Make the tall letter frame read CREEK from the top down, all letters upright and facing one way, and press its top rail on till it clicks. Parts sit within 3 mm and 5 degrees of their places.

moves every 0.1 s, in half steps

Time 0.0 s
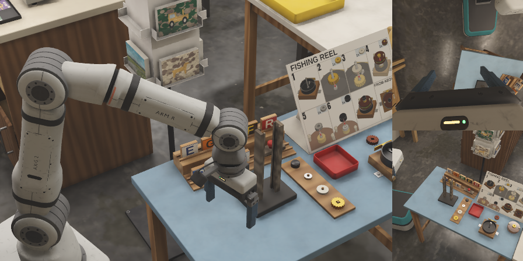C539 R510763506501600500430500571110e422676514

hold
B503500506
B509500521
B517501542
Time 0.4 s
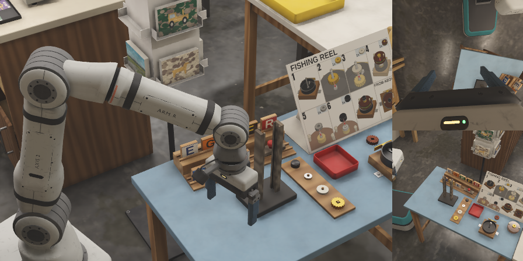C539 R511763510501600500428500570110e422676516

R501500506 B522501559
R500500504 B523501565
B518501561
B511501545
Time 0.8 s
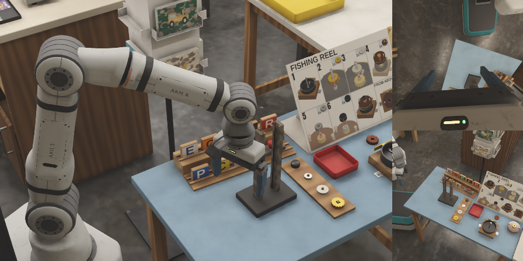C539 R516763530500600500421500561110e427676525

hold
B501503516
B501504512
R502500499 B502504512
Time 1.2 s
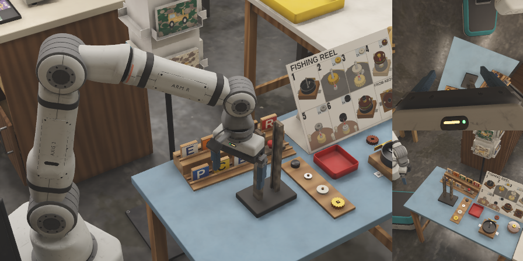C539 R516763534500600500419500558110e427676528

B503504512
B504504513
B504504513
B504504515
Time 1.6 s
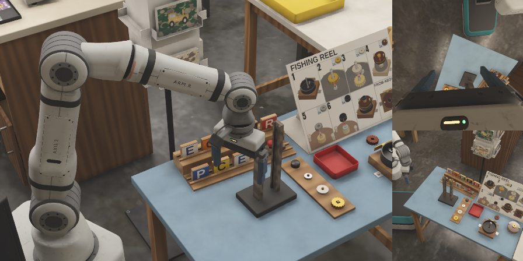C539 R516763538500600500417500556110e428676529

B505504516
B506504518
B507504519
B508504520
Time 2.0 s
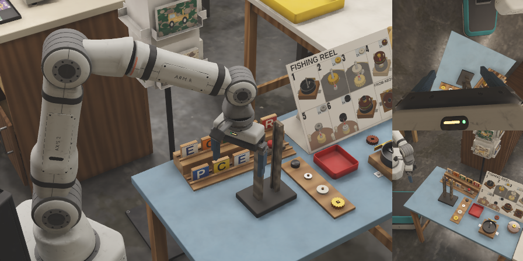C539 R516763545500600500415500553110e429676532

R498500501 B509504521
B509504522
B509504522
B510505523
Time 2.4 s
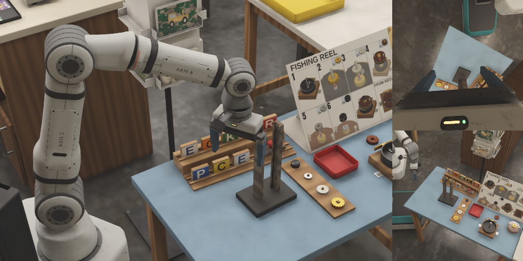C539 R516763553500600500413500549110e429676536

B510505523
B509505523
B510505522
B510505522
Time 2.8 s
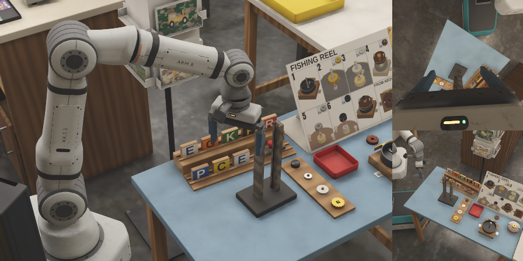C539 R516763563500600500410500544110e430676541

B510505521
B510505521
B510505521
B509505520
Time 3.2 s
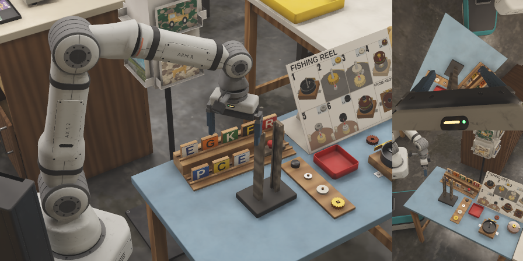C539 R515763572500600500408500539110e431676545

B508505518
R501500497 B508506518
B508506517
B507506515
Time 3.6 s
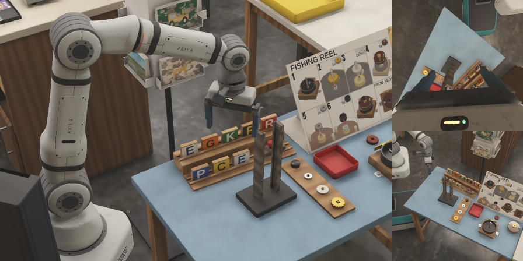C539 R514763579500600500406500535110e431676549

B506506513
B505506512
B505506511
B505506510
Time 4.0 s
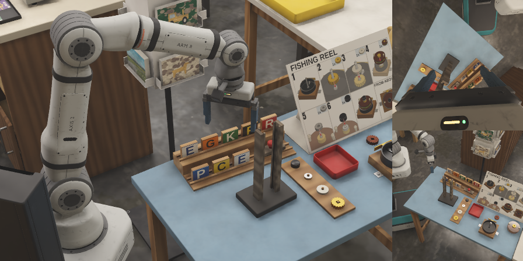C539 R514763584500600500405500532110e431676551

B504506507
B502506505
B502506504
hold
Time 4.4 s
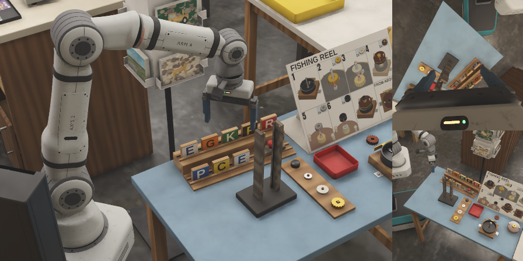C539 R513763585500600501405500531110e431676553

hold
B497501494
B493502484
B494502480
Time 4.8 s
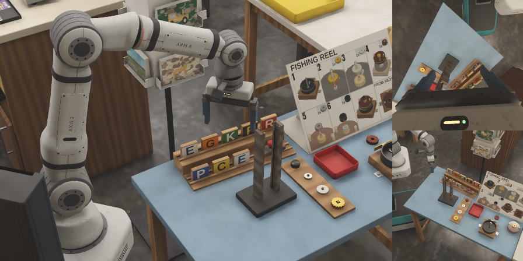C539 R513763582500600500405500533110e431676551

hold
hold
hold
hold
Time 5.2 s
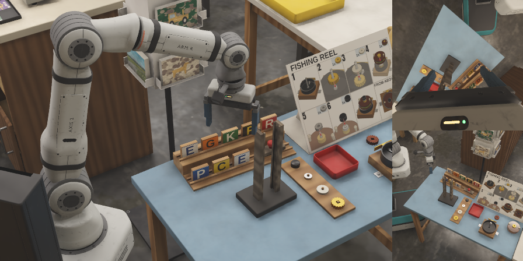C539 R514763581500600500406500534110e431676550

hold
hold
hold
hold
hold
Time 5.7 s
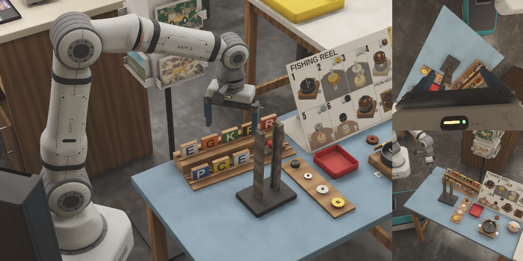C539 R514763580500600500406500534110e431676550

B500500500
hold
hold
hold
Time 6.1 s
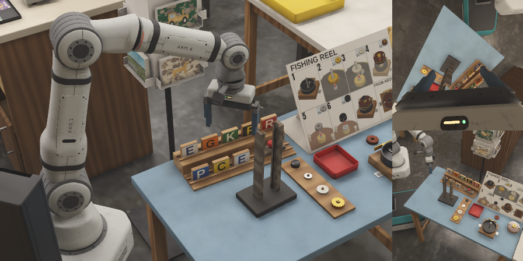C539 R514763580500600500406500534110e431676550

hold
R501502518500504500500
R502506540500508500486
R501518564500518500500
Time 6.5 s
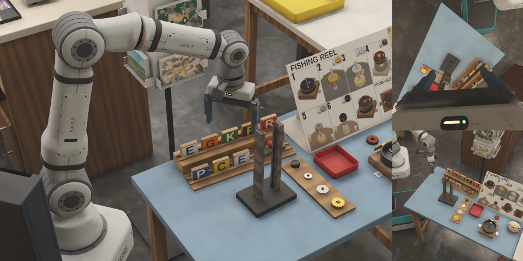C539 R514764585500600500407500538107e432676551

R502530574500528500470
R503540579500534500500
R503548579500536500471
R504554580500538500500
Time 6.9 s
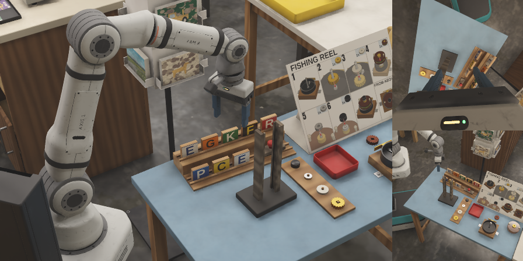C539 R515772601500600500419500559071e439679558

R503558583502538499476
R503562588502536499500
R501566589500534500483
R503568588500532500500
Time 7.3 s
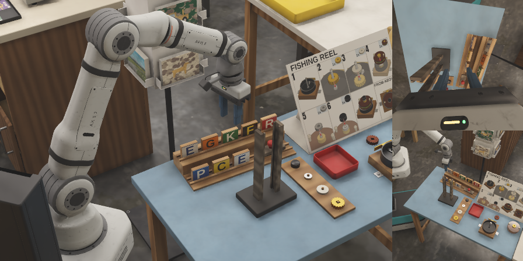C539 R515785619500600499436501577040e448684569

R505572587502530499491
R504572585502524499500
R502572586502520499497
R501574584500516500500
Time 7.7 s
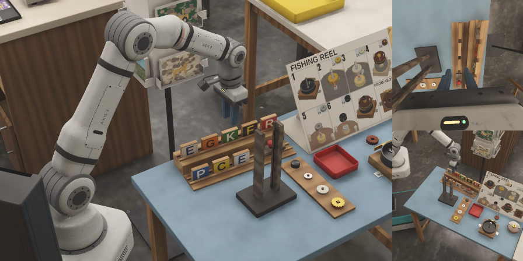C539 R516800637500600499450501587031e456693582

R502576581502514499500
R503576579502510499500
R502572574502506499500
R504560560500504500500
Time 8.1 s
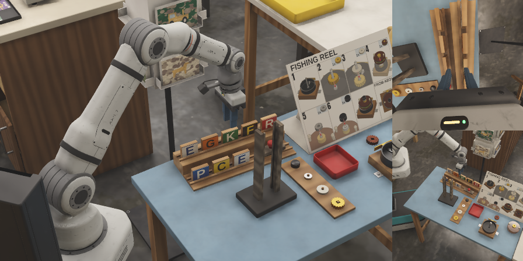C539 R517815652500600499456501590031e462705595

R502546545
R501528527502502499500
R500514516
R499506507
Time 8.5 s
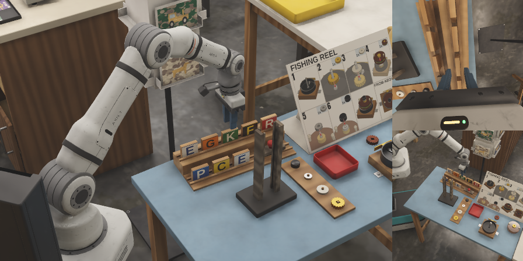C539 R517820658500600500457500590031e464711600

hold
hold
hold
hold
R501520502
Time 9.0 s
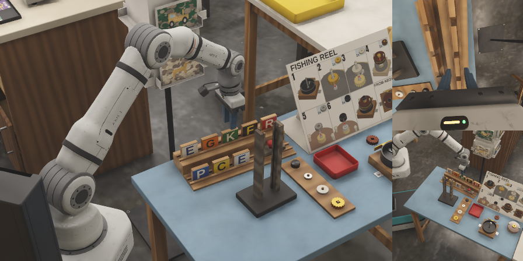C539 R517821658500600500457500590031e464712601

R499540503501502502500
R499548503
R500540500
R499522498
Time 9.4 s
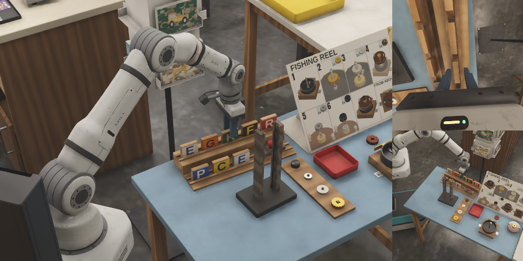C539 R517830658500600500458500591031e467716603

R499508498
R500500500
R500500500500500500469
hold
hold
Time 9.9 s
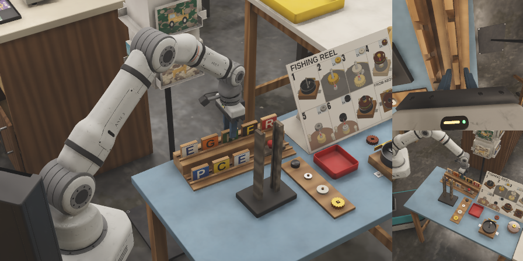C539 R517830658500600500458500591025e467716603

hold
hold
hold
hold
hold
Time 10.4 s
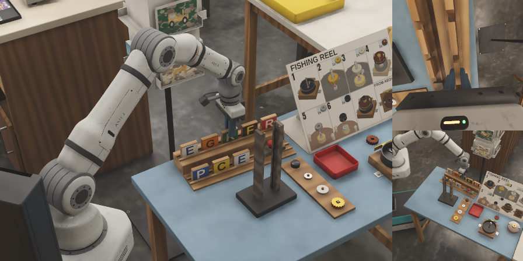C539 R517830658500600500458500591012e467716603

R500480500
R501458497500498500500
R506430485
R513414470500496500500
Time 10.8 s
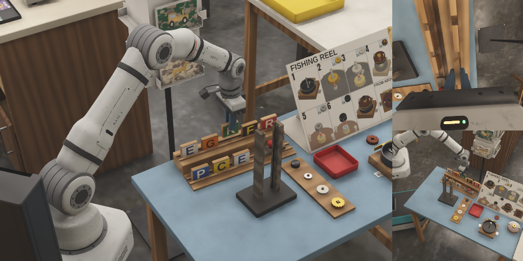C539 R518821656500600500457500590012e465712601

R523408451500496500500
R529408441500496500500
R530410435500496500500
R529410433498494501500
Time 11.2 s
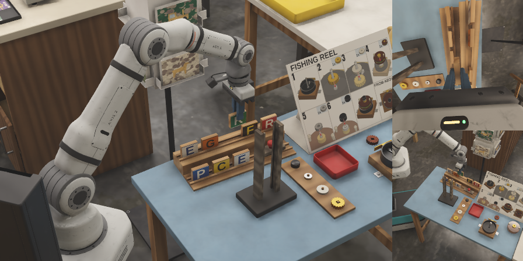C539 R523802644500600501454499589012e462702590

R528412434498494501500
R530412435
R530412435500496500500
R530410435500494500500
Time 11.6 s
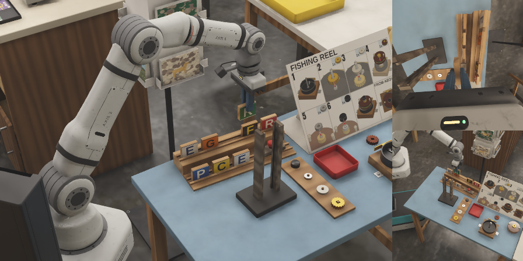C539 R529784631500600501451499587012e460694580

R531414432
R533422427498496501500
R538440420498496501500
R539460414
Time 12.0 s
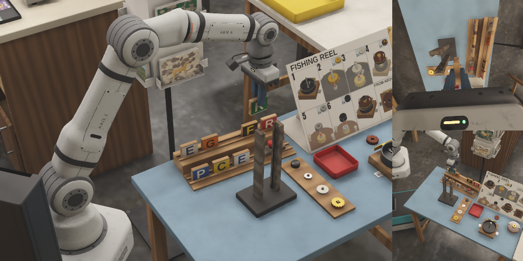C539 R536770616499600500448499585012e458690571

R535484423500498500500
R526500440
R516506463
R510504481
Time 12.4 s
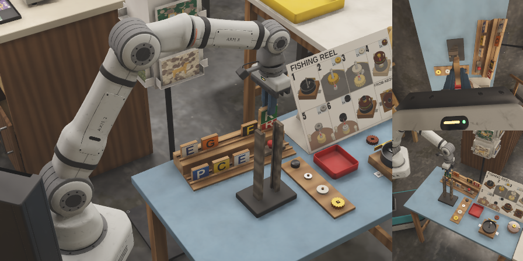C539 R541769605499600500448499585012e460689566

R504502491
R502502495
R501500497
hold
hold
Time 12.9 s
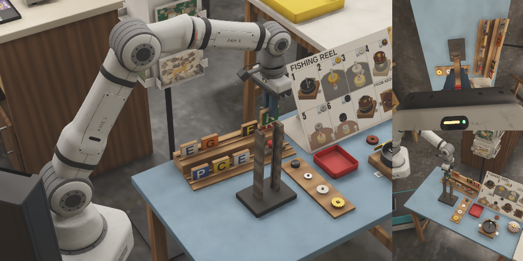C539 R541770604500600500448500585012e460689565

hold
R503510498
R504522495499500498500
R504532495
R501534497
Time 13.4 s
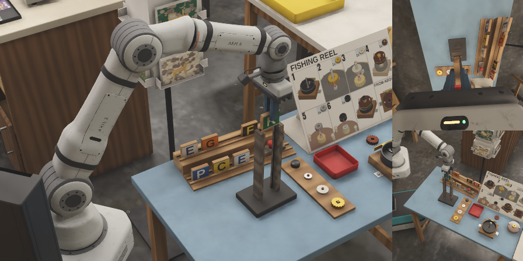C539 R542773603500600500448500585012e461690566

R500544500
R501558497
R501570497
R502572499
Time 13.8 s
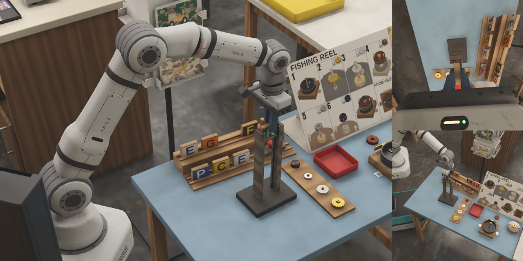C539 R542784603500600500448500585012e464692567

R501566497
R501556497
R499542498
R502534499
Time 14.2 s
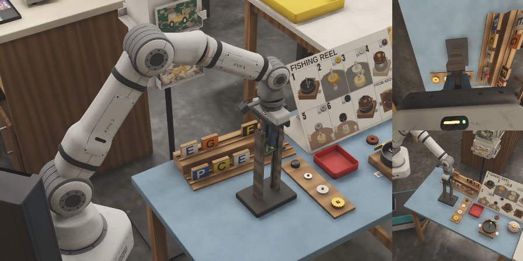C539 R542796603500600500448500585012e467695569

R502530499
R502526499500500500514
R499516498500500500510
hold
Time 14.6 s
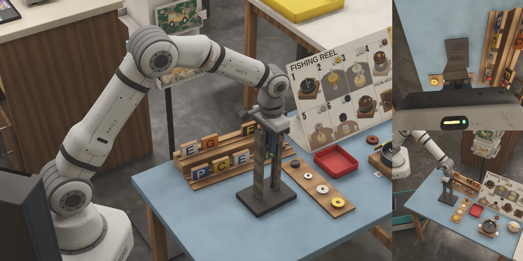C539 R542801603500600500448500585019e469697569

hold
hold
R500500500
hold
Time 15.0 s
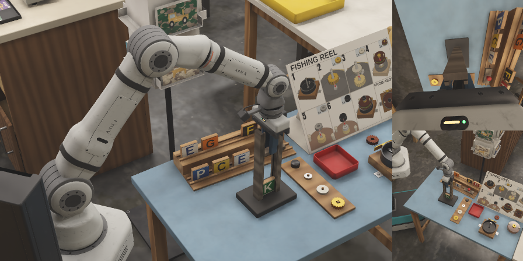C539 R542801603500600500448500585022e469696569

hold
R491496517
R478490535
R463488562500502500500
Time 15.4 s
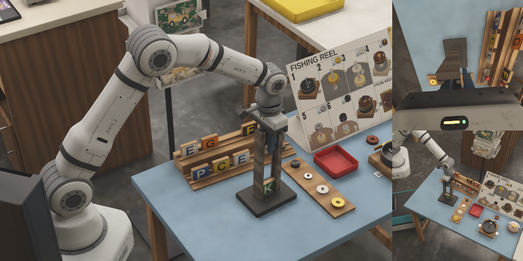C539 R540801606500600500448500585022e468696571

R454492578500504500503
R453510588500506500500
R456530591500508500506
R464554588500510500500
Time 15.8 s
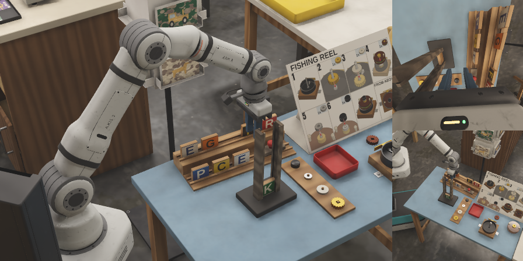C539 R531802623500600500451500587028e465697579

R470568583500510500500
R474576569500510500500
R478574556
R486560537503504501500
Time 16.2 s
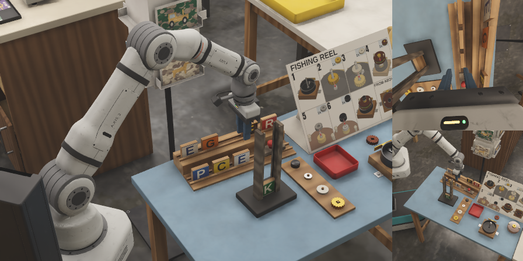C539 R526817638500600499457501590028e467705589

R492540523503502501505
R496520509
hold
hold
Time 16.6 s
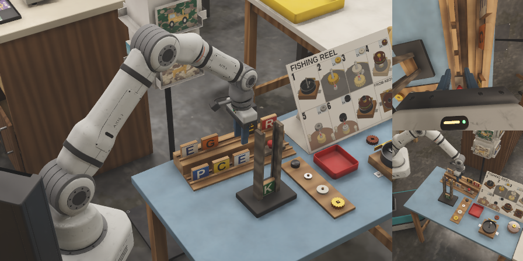C539 R525822641500600500458500591033e469708592

R500498500500500500497
hold
hold
R502500499500500500507
hold
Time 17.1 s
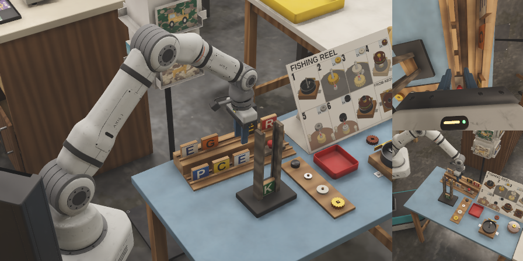C539 R525822641500600500458500591030e469708592

hold
hold
R499518498
R500540500
R500566500
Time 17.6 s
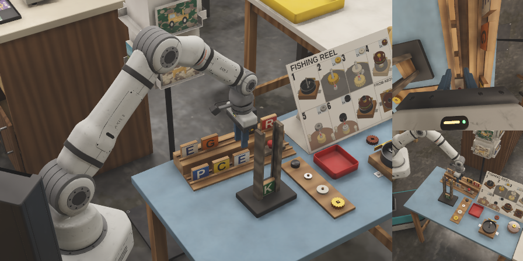C539 R525828641500600500458500591030e470710593

R502574499
R501566497
R502544499
R500522500
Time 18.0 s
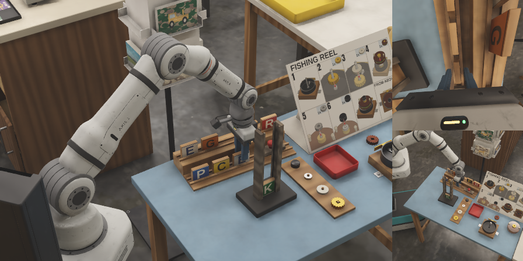C539 R525839641500600500458500591030e474717596

hold
hold
R500498500500500500470
hold
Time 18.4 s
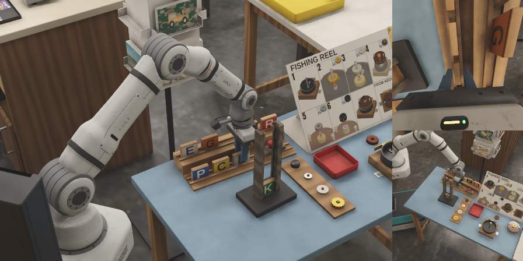C539 R525840641500600500458500591022e474717597

hold
hold
hold
hold
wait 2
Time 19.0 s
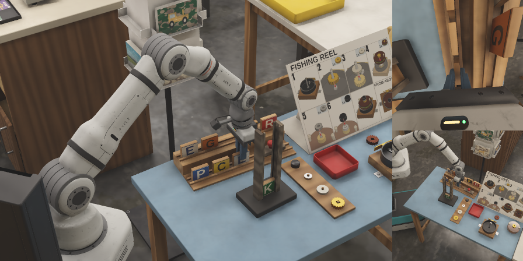C539 R525840641500600500458500591012e474718597

R500478500
R501454497
R505422488500498500500
R511404475500496500500
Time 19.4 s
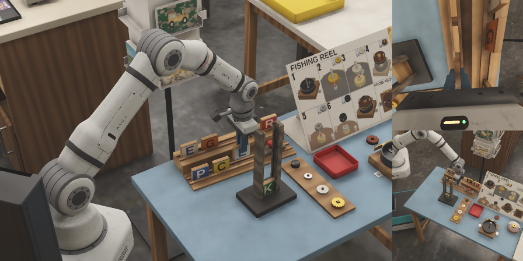C539 R526829640500600500457500590012e472713594

R518392463500494500500
R519392455
R521392452498496501500
R521392452498494501500
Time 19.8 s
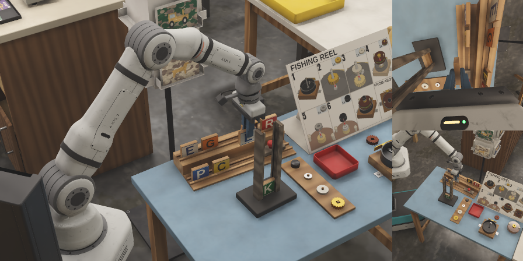C539 R530807630500600500454500589012e467701584

R521392452500494500500
R522392453500494500500
R524392452
R523394451498496501500
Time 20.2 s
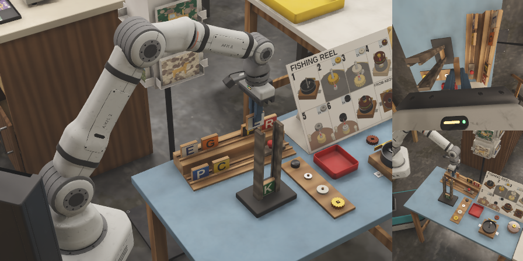C539 R534785621500600500451500587012e462694575

R524400445500496500500
R528412439500494500500
R529446436
R528480439
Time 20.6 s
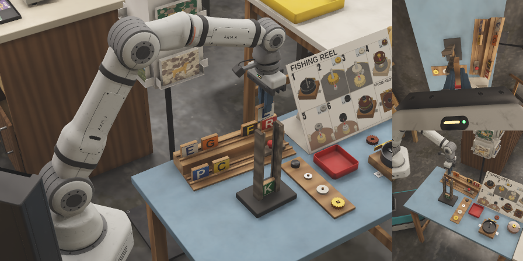C539 R539770608500600500448500585012e459690568

R520502457
R511506475
R505504488
hold
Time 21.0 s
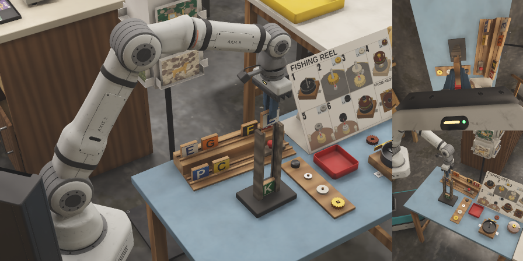C539 R542771603500600500448500585012e460690565

hold
R500500500
hold
R500500500500498500500
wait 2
